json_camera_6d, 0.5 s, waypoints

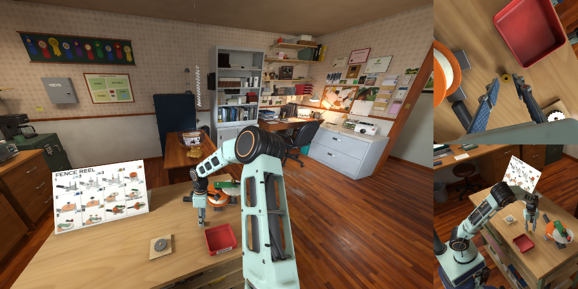R -74 381 741, 0 92 39, -5 39 -92, 38. Camera 683, 0 -92 -39
{"arm": {"position": [-0.074, 0.381, 0.741], "rotation": [0.999, 0.017, -0.043, -0.047, 0.389, -0.920], "gripper": 0.038}}

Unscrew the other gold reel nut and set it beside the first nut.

{"arm": {"position": [-0.064, 0.306, 0.711], "rotation": [0.803, 0.233, -0.548, -0.596, 0.310, -0.741], "gripper": 0.038}}
